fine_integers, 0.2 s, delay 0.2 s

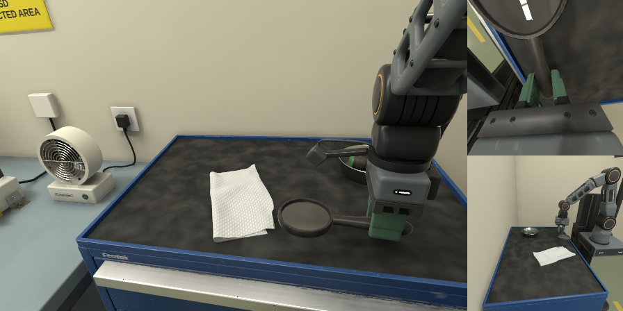R 39 -340 55, 0 0 -100, -9 -100 0, 24. Camera 163 5 343, 23 -86 -46, -97 -21 -8
3936,-33964,5493,-31354,1342,-16,2418

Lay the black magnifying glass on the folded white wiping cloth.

8421,-34949,5461,-31007,5118,-58,118
